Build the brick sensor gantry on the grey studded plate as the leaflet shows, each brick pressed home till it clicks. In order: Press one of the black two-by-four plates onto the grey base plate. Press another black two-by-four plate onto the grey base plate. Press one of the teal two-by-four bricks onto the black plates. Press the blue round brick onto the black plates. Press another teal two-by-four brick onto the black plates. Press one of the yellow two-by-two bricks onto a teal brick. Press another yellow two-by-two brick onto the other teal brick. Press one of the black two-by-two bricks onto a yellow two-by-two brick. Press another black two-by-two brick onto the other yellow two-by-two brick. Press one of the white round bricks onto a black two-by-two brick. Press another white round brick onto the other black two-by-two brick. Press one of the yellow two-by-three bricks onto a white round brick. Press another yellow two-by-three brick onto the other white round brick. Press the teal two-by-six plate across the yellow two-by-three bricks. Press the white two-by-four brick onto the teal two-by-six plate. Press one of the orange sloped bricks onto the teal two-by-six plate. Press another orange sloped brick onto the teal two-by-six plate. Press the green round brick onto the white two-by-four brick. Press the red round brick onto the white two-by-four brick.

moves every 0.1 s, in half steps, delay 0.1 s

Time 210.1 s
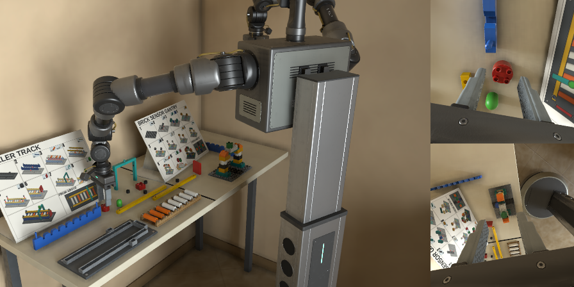C521 R547592738500600500584500445041e608511725 L398707617500600500432500573046e418590582

hold
L502516500
L502532500
L502536500
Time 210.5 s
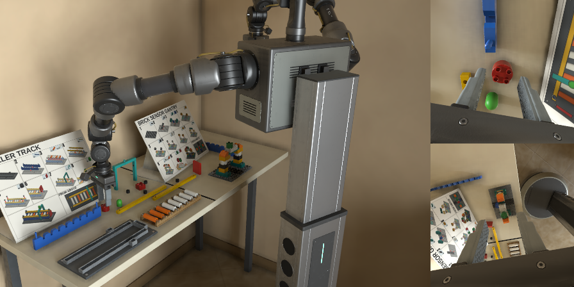C521 R547592738500600500584500445041e608511725 L398708618500600500432500573046e419591583

L500524502
L498512502
L500504500
hold
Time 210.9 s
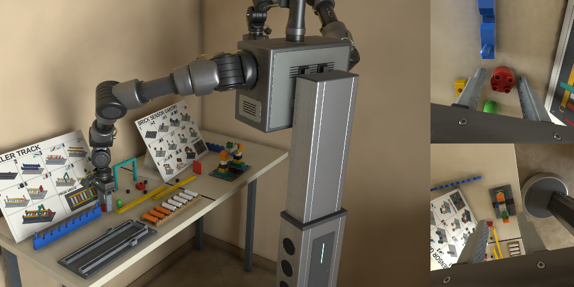C521 R547592738500600500584500445041e608511725 L398713618500600500432500573046e420595585

hold
hold
L500500500500500500460
L500500500500500500460
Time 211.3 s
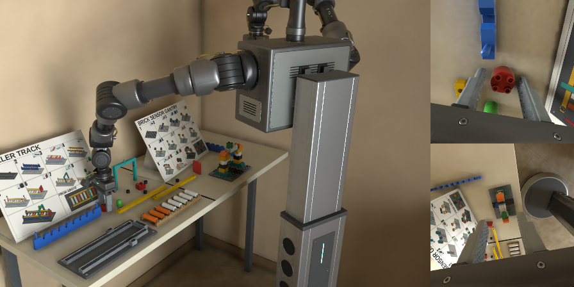C521 R547592738500600500584500445041e608511725 L398713618500600500432500573043e420595585

L500500500500500500460
L500500500500500500469
hold
hold
L502484500
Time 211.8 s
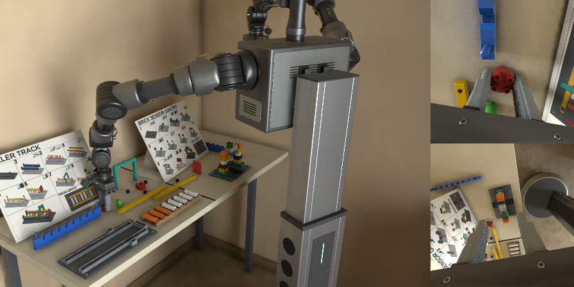C521 R547592738500600500584500445041e608511725 L398713618500600500432500573030e420595585

L505454503
L524432511
L554428523500498500500
L583434533498496500500
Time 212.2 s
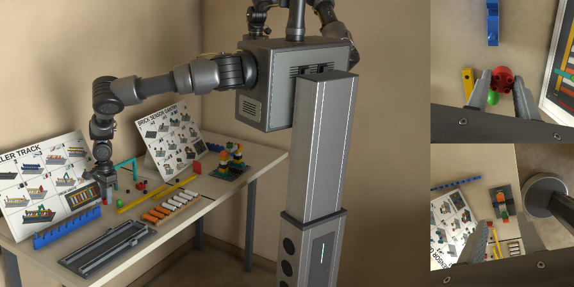C521 R547592738500600500584500445041e608511725 L402703620500600500432499573030e418588580

L599444545e495470505
L604452550498496498500e496476520
L607458555500494498500e499486536
L605458556e501490547
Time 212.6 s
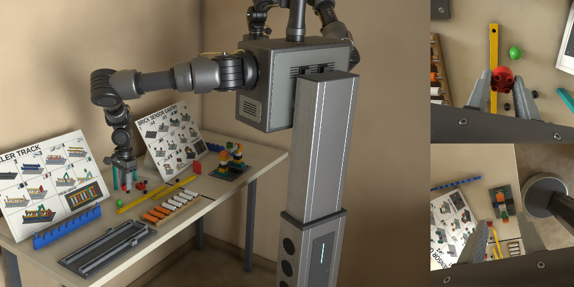C521 R547592738500600500584500445041e608512725 L422692629500600500429500571030e417583583

L604458558500494500500e504494562
L601456564500494500500e507490577
L598458569498494498500
L593458574498494498500
